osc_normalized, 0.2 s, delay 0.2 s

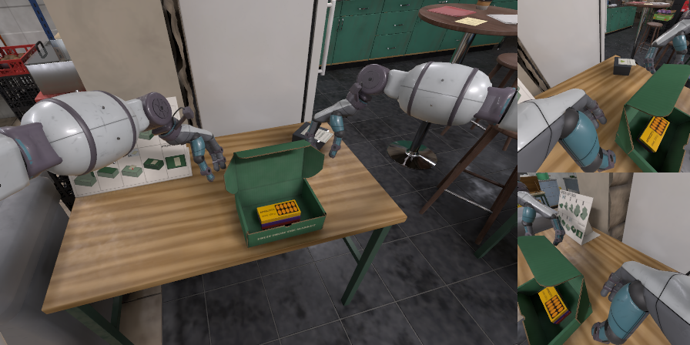R 766 -198 961, -44 28 -86, 84 46 -28, 56, tips 21 19 153, 30 96 155, 6 96 154. L 773 153 962, -44 -27 -86, -83 48 28, 57, tips 21 -19 153, 30 -97 155, 6 -97 154. Base. Camera 159 186 1505, 71 -20 -68, -28 -96 -1

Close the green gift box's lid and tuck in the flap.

[0.007, 0.004, -0.013, 0.000, 0.000, 0.000, 0.04, 0.000, 0.000, 0.000, 0.000, 0.000, 0.000, 0.000, 0.000, 0.000, 0.007, 0.003, -0.007, 0.000, 0.000, 0.000, 0.03, 0.000, 0.000, 0.000, 0.000, 0.000, 0.000, 0.000, 0.000, 0.000, 0.002, 0.000, 0.000]
